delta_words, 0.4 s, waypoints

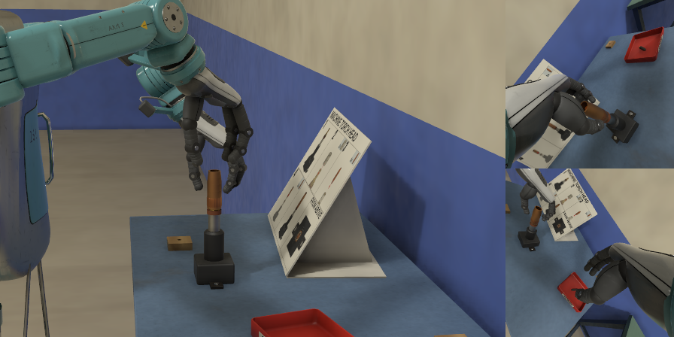R -53 249 1215, 1 100 0, 81 0 59, 40, tips 15 19 124, 24 74 125, 6 74 125. L -66 362 1501, 0 100 -1, -98 0 18, 39, tips 15 -20 124, 24 -73 125, 7 -73 125. Base. Camera 545, 0 22 98, 100 -2 0

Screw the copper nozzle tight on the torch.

R right 0 close 1t500500500i500500500m500500500 L right 0 ccw 49 close 1t500500500i500500500m500500500
